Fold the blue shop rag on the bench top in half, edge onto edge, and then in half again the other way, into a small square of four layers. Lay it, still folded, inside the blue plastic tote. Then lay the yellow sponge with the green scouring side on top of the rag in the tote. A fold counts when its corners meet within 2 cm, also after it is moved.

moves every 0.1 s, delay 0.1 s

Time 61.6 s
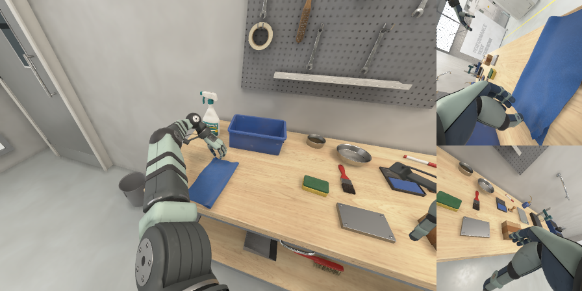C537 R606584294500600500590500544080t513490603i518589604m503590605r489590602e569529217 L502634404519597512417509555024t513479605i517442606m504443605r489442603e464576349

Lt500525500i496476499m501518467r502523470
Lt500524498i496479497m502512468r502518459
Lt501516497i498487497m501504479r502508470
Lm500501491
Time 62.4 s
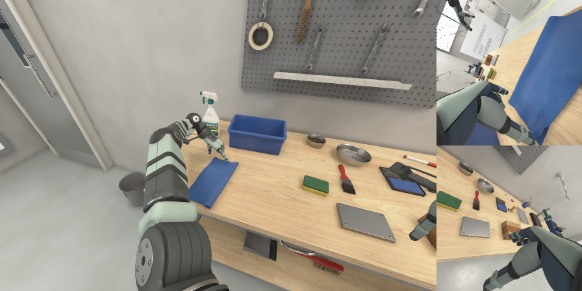C537 R606584294500600500590500544080t513490603i518589604m503590605r489590602e569529217 L502635404519597512417509555058t513509604i513413605m505464563r492467557e464576349

L500499500498483502500t500489500i500508500e504484499
L499499499498482502500t500489500i500508500
L499498499498482502500t500490500i500506499
L499498500498482502500t500489500i500506499
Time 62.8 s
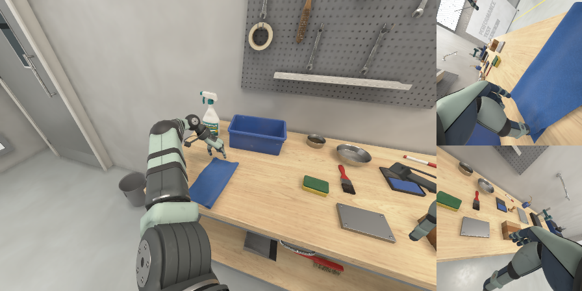C537 R606584294500600500590500544080t513490603i518589604m503590605r489590602e569529217 L502635405513598513406508532039t513496605i513425606m505464562r492466556e466569348

L500499500499482502500t500489500i500508499
L499499500499482502500t500490500i500510500
L498499501498481503500t500491500i500511500
L499499501498482503500t500493500i500511500
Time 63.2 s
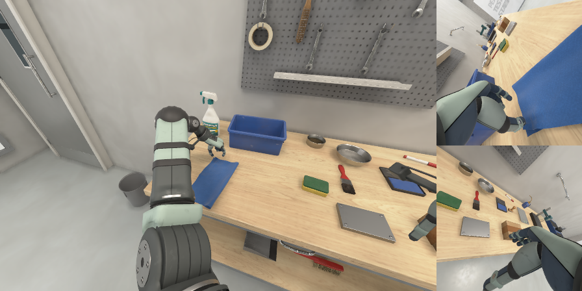C537 R606584294500600500590500544080t513490603i518589604m503590605r489590602e569529217 L501635406506599513400505504022t513484605i513434605m505464562r492466556e473558347

L499499500498482502500t500497499i500505499
L500499501498482502500t500501500i500501500
L500499501498482502500t499499500i499502500
L499499501499482502500t500496499i500504499
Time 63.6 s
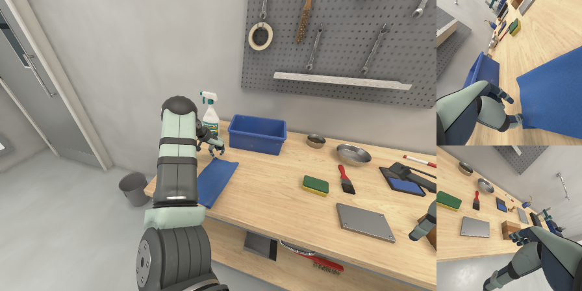C537 R606584294500600500590500544080t513490603i518589604m503590605r489590602e569529217 L501635407498599510403501476015t513480604i513441605m505464562r492466556e479551345

L499499501499482503500t501490498i501510498m500500498r500500498
L499499500498482503500t500499500i499500500m500499500r499500500
L500499501498482502500t500497500i500503500r500500499
L499499501498482501500t499504501i499496501r500500501
